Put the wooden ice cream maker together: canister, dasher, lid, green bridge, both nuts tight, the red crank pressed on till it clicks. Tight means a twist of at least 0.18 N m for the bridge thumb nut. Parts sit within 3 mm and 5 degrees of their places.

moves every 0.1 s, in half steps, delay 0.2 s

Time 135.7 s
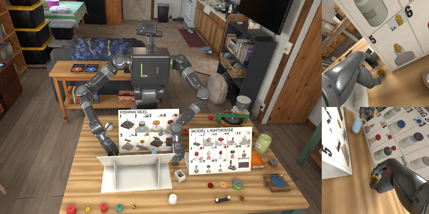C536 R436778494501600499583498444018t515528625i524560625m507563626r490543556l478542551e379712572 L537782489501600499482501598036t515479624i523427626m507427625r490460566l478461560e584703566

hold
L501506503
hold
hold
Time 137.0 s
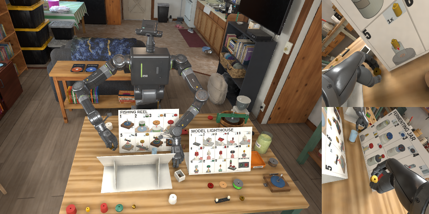C536 R436757494501600499582498443018t515528625i524560625m507563626r490543556l478542551e373703572 L537787488500600499482502598022t515473624i523436625m507436625r490460566l478461560e581706566

R501380503e490452485 Lt501487497i499504499m499504498r500500497l501500497
R501378503m500491496 Lt501486496i499506498m499506497
R503378502 Lm500507498r500500497l501499497
R503384502t500515496 L502498501i499507498r500500497l501499497
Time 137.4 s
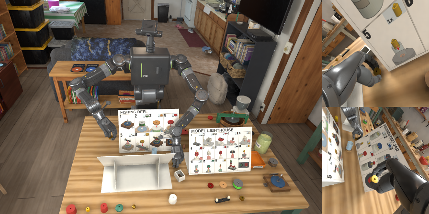C536 R436734494501600499583498444018t515529624i524560625m506563626r490543556l478542551e371695570 L537787488500600499482501598020t515472624i524436625m506437625r490460565l478461559e581706566

R503394502i499495499 L502494501
R502418504 L502484501r500500497l500500498e509480496
R501444503 L501472503e513472494
R501472503 L499452506m499507497r500499497l500500498
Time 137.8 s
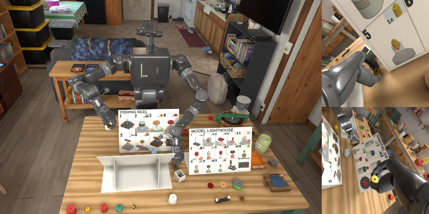C536 R436711494501600499583498444018t515529624i524560625m506563626r490543556l478542551e371688567 L537787488500600499482501598019t515471624i523437625m507437625r490460561l479460555e582706566

L497434512
L494416522
L489404530r500499498l500499499
L487398537e537444504
